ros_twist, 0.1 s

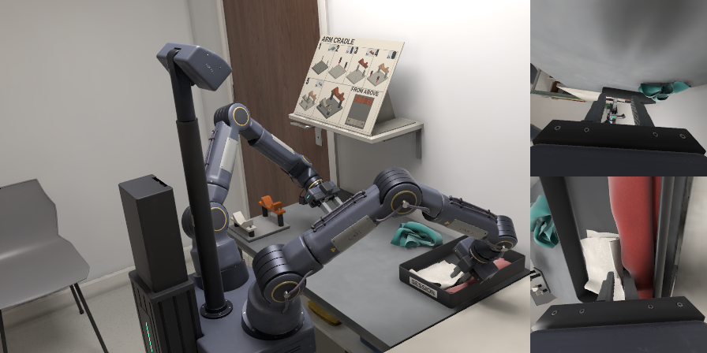R 564 -302 33, -1 57 -82, 1 -82 -57, 15. L 502 131 95, 10 -82 -57, 99 15 -4, 44. Base. Camera -540 -1269 913, 46 82 -35, 85 -52 -11

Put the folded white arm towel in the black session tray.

right_twist: {linear: {x: 0.002, y: -0.027, z: 0.016}, angular: {x: 0.00, y: 0.00, z: 0.00}}
right_gripper: {position: 0.015}
left_twist: {linear: {x: 0.046, y: -0.051, z: -0.020}, angular: {x: -0.03, y: 0.13, z: 0.19}}
left_gripper: {position: 0.044}
cmd_vel: {linear: {x: 0.000, y: 0.000}, angular: {z: 0.00}}
